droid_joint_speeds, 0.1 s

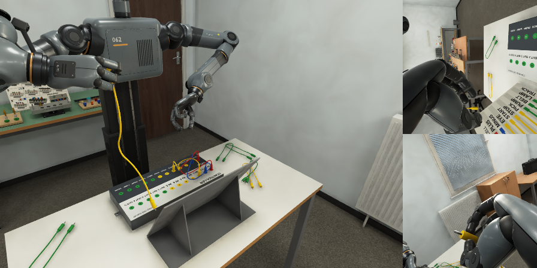R joints 26 70 0 96 138 -75 8, 525 -244 611, -39 79 -47, 84 51 17, 1, tips 18 33 107, 25 56 109, 6 45 65, -13 42 58. L joints 36 82 -78 142 27 -11 -35, 404 53 344, 67 -32 -67, 43 90 0, 24, tips 17 -26 123, 25 -67 124, 6 -67 125, -13 -40 67. Torso joints 899. Base. Camera 1104 -448 763, -68 57 -46, 63 77 2

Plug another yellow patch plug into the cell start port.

[0.16, -0.05, -0.11, 0.25, -0.04, 0.11, 0.19, 1.00, 0.000, 0.000, 0.000, 0.000, 0.000, 0.000, 0.000, 0.000, 0.000, 0.000, 0.000, 0.000, -0.01, 0.00, 0.00, 0.00, -0.01, 0.00, 0.00, 0.75, 0.000, 0.000, 0.000, 0.000, 0.000, 0.000, 0.000, 0.000, 0.000, 0.000, 0.000, 0.000, 0.000, 0.000, 0.000, 0.00]
